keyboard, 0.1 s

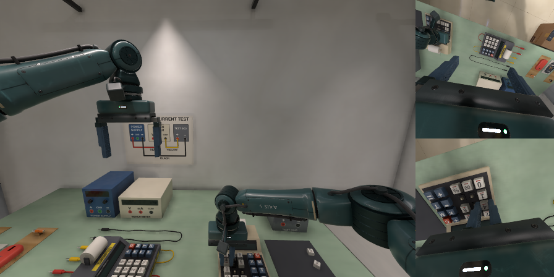R 58 461 385, 0 100 0, -100 0 3, 17. L -183 104 353, 0 100 0, -100 0 -5, 110. Base. Camera 510, 0 20 98, 100 0 0

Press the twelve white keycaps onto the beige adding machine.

R> f2 x9
